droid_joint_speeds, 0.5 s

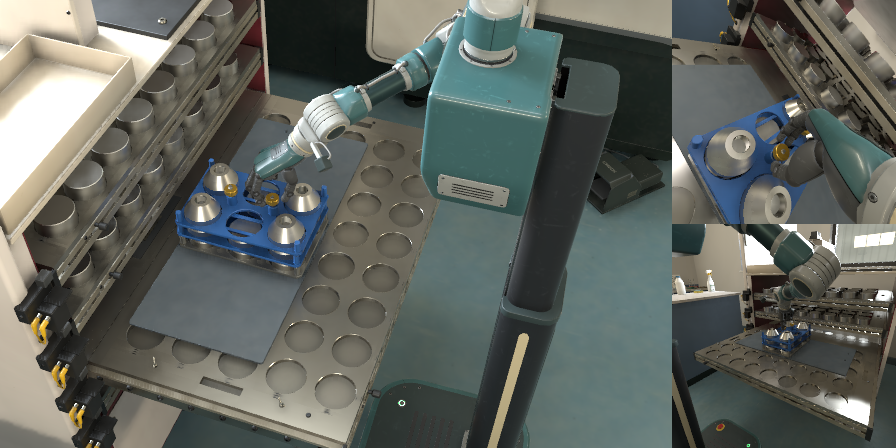R joints 14 52 -50 110 23 -42 32, 450 -151 147, 5 1 -100, 90 43 5, 32, tips 15 23 124, 24 70 125, 6 71 125, -10 41 61, -21 39 56. Torso joints 813. Base. Camera -23 999 1394, 19 -66 -73, -96 -29 1

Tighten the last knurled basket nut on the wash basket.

[0.75, 0.14, -0.73, -0.38, 1.96, 0.29, -2.27, 0.67, 0.000, 0.000, 0.000, 0.000, 0.000, 0.000, 0.000, 0.000, 0.000, 0.000, 0.000, 0.005, -0.001, 0.000, 0.006, 0.000, 0.000, 0.000, 0.000]
